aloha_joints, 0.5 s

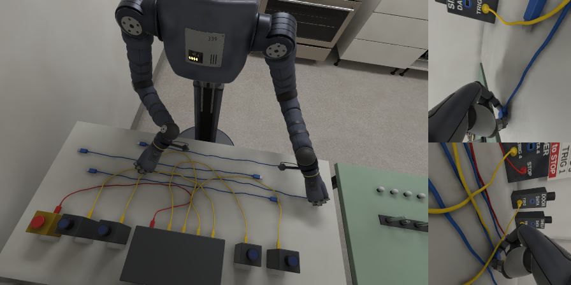R joints -5 13 -36 111 -44 -87 22, 404 -210 14, 0 -64 -77, 100 -1 1, 2, tips 14 36 125, 15 62 127, 6 44 72, -10 40 63, -21 39 57. L joints -15 24 17 102 -5 -49 -12, 418 547 13, 0 65 -76, -100 -1 -1, 3, tips 14 -35 124, 15 -62 126, 7 -43 73, -10 -40 65, -21 -39 58. Torso joints 816. Base. Camera 698 86 850, -49 -1 -87, -14 99 7
[-0.266, 0.424, 0.300, 1.777, -0.091, -0.859, -0.212, 0.03, 0.014, -0.035, 0.124, 0.015, -0.062, 0.126, 0.007, -0.043, 0.073, -0.010, -0.040, 0.065, -0.021, -0.039, 0.058, -0.090, 0.228, -0.635, 1.940, -0.769, -1.523, 0.390, 0.02, 0.014, 0.036, 0.125, 0.015, 0.062, 0.127, 0.006, 0.044, 0.072, -0.010, 0.040, 0.063, -0.021, 0.039, 0.057, 0.816, 0.000, 0.000, 0.000]

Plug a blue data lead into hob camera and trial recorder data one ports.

[-0.275, 0.488, 0.328, 1.938, 0.002, -1.027, -0.247, 0.00, 0.016, -0.045, 0.122, 0.017, -0.051, 0.122, 0.007, -0.044, 0.067, -0.010, -0.040, 0.059, -0.020, -0.040, 0.055, -0.046, 0.198, -0.632, 2.082, -0.756, -1.650, 0.233, 0.00, 0.016, 0.051, 0.120, 0.018, 0.045, 0.121, 0.006, 0.044, 0.067, -0.010, 0.041, 0.058, -0.020, 0.040, 0.054, 0.816, 0.000, 0.000, 0.000]
